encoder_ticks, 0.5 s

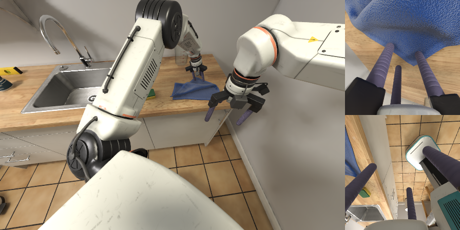R joints 127 19 79 109 94 98 -125, 431 53 1112, 0 0 -100, 0 -100 0, 116. L joints 123 11 -6 66 36 -54 -146, 793 323 931, 25 -24 -94, -67 66 -34, 57. Torso joints 727. Camera 113 45 1474, 45 35 -82, 62 -79 0
3494,2264,2949,3292,3118,3161,621,116,3443,2168,1983,2799,2459,1434,388,57,727

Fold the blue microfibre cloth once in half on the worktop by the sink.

3494,2263,2949,3291,3118,3162,620,116,3457,2168,1985,2837,2454,1458,373,15,727
